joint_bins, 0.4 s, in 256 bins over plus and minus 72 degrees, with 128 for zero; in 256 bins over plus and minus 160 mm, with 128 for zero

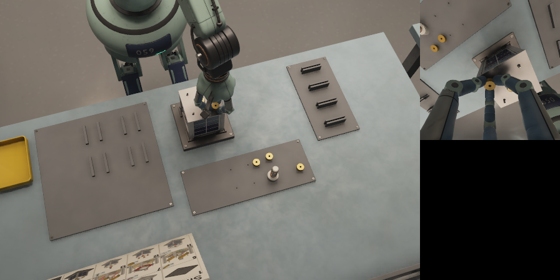R joints -15 15 113 -3 45 170, 410 112 131, 0 0 -100, -89 -45 0, 14, tips 0 -15 146, 14 7 146, -13 7 146. Torso joints 280. Base. Camera 934 -64 1136, -39 12 -91, 29 96 0

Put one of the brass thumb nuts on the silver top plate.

128 127 128 128 129 116 29 128 117 133 138 135 133 117 137 134 128 128 128 128
